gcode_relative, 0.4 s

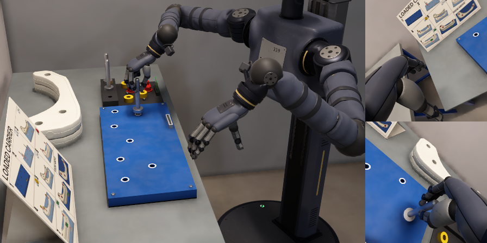R 473 -298 132, 6 -1 -100, 97 -23 6, 7, tips 15 35 124, 24 55 124, 6 58 125, -10 43 56, -22 41 51. L 579 355 257, 0 0 -100, -94 35 0, 96, tips 15 12 123, 21 -106 124, 4 -106 125, -13 -107 122, -28 -104 102. Base. Camera 1198 1229 903, -45 -76 -47, -86 51 1

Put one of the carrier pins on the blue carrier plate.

T1 G91 G1 X-0.7 Y-0.4 Z-11.4 A0.0 B0.0 C0.0 S0.0
